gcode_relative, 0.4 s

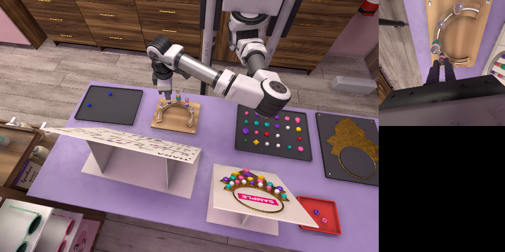R 499 -264 85, 0 0 -100, 98 22 0, 13. Base. Camera 975 -77 714, -48 -10 -87, -19 98 -1

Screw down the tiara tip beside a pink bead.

G91 G1 X-0.5 Y-0.6 Z-1.2 A0.0 B0.0 C-7.3 S28.1
